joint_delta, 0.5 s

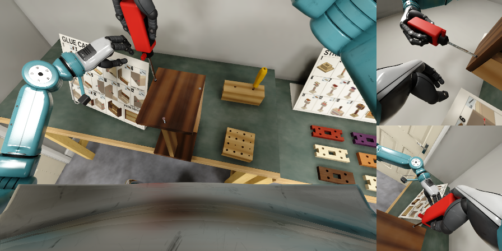R joints 93 5 -72 81 80 -71 12, 463 111 1242, 0 1 -100, 44 90 1, 35, tips 9 20 123, 20 68 125, 4 71 126. L joints 16 32 -5 104 88 -42 -63, 533 196 1121, 63 -42 -65, -32 62 -72, 21, tips 15 -29 124, 21 -64 126, 4 -65 125. Torso joints 439. Base. Head 0 62. Camera 94 0 1477, 47 0 -88, 0 -100 0

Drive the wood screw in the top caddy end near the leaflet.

R492501491502491504507485t511547480i500468486m500479492 L502499499497500499499501t500501500i500500500m500500500 B500500500
